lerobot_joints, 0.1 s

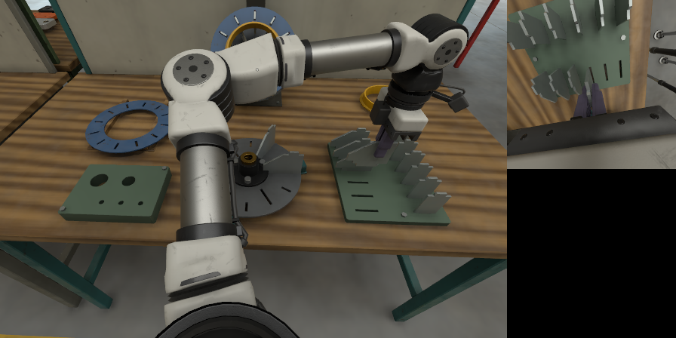R joints -1 109 83 96 70 94 9, 564 -390 127, 0 0 -100, -96 29 0, 5. Torso joints 550. Base. Camera 247 -21 501, 66 -18 -73, -26 -97 0
{"j1.pos": -0.6, "j2.pos": 109.2, "j3.pos": 83.3, "j4.pos": 96.4, "j5.pos": 70.1, "j6.pos": 94.3, "j7.pos": 9.0, "grip.pos": 4, "t1.pos": 549.8, "forward.pos": 0.0, "left.pos": 0.0, "turn_left.pos": 0.0}

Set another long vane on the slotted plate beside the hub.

{"j1.pos": -1.9, "j2.pos": 111.5, "j3.pos": 81.4, "j4.pos": 95.0, "j5.pos": 67.7, "j6.pos": 96.2, "j7.pos": 3.8, "grip.pos": 0, "t1.pos": 550.0, "forward.pos": 0.0, "left.pos": 0.0, "turn_left.pos": 0.0}
